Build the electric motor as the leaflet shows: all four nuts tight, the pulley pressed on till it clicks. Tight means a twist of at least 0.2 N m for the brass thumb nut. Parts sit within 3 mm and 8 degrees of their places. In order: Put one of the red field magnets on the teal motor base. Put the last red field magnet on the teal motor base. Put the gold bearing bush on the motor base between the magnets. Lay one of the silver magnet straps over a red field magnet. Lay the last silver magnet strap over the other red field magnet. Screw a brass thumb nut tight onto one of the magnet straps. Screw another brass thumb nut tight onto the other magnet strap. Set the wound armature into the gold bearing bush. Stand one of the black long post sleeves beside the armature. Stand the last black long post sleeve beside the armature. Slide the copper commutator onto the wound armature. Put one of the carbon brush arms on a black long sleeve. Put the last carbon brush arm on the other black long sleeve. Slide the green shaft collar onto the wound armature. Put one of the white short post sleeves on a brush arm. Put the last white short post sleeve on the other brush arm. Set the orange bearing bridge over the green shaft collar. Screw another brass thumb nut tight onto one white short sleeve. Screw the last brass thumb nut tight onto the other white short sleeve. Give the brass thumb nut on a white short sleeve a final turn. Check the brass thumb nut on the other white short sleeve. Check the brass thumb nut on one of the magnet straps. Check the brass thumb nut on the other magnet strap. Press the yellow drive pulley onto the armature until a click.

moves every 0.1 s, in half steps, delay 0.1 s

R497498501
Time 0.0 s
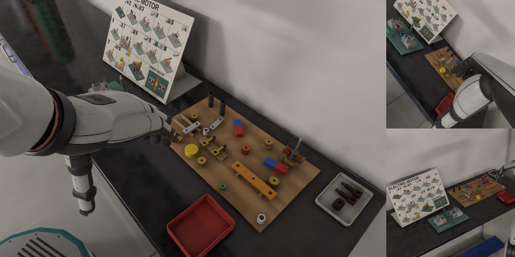C547 R468592314501600500547500588136t521485675i530648677m506649678r482650673l460647646e356517306

B500496500
B499486500
B499473500
B499461500
B498450500
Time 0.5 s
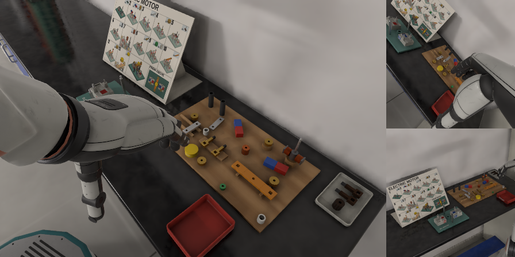C547 R474591310501600499547500588136t521485675i530648677m506649678r482650673l460647646e361517303

B498443501
B498440501
B498438500
B497440500
B498445500
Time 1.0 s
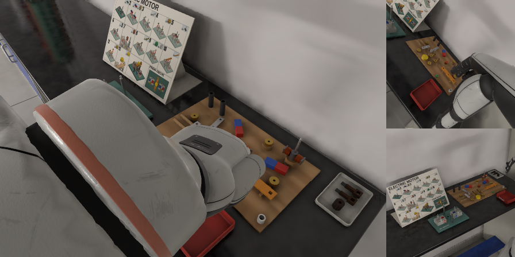C547 R502591294501600500547500588136t521485675i530648677m506649678r482650673l460647646e387517288

B498455500
B499466500
B499478500
hold
hold
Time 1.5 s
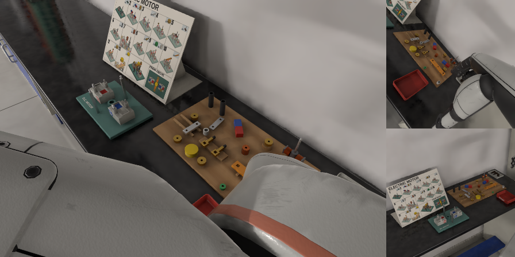C547 R519592284500600500547500588136t521485675i530648677m506649678r482650673l460647646e406517276

hold
hold
hold
hold
hold
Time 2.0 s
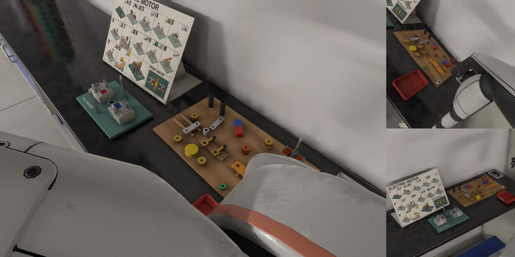C547 R519592284501600500547500588136t521485675i530648677m506649678r482650673l460647646e407517276

hold
Rm500498500
Ri497500500m500479499r500489502l500498501
Ri494500500m500442482r500447494l502472509
Ri493500499m502423449r502412457l508428497
Ri494500499m503439433r503425428l510412459
Ri497501500m503472448r502463436l506442434
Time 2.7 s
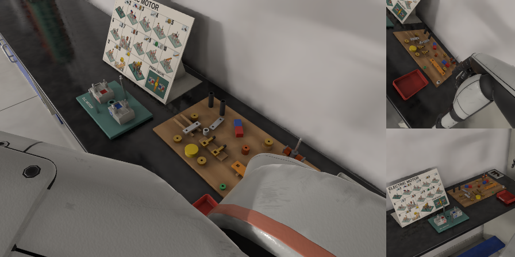C547 R519591284501600500547500588107t521484675i523648676m507577644r484574649l465593652e407517276

Rr501493468l502480447
Rr501499493l500500475
Rm500500498r501500497l501500497
R500502512t500505501i500496501m500500499r501501493l501501496
R503506533500498500500t500511501i500490501
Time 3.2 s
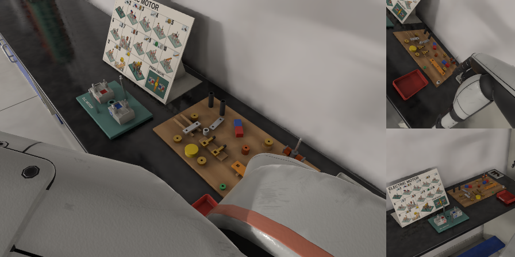C547 R519592284501600500547500588099t521484675i521647677m509562606r486556599l469554588e407517276

R506514561500494500500t500512501i500487501r500501496
R511520590500490500500t500513500i500489499
R515526611500488500500t500512500i500490499
R516528624501486498500t500513500i500488500
R516530628502484497500t500513500i500487500
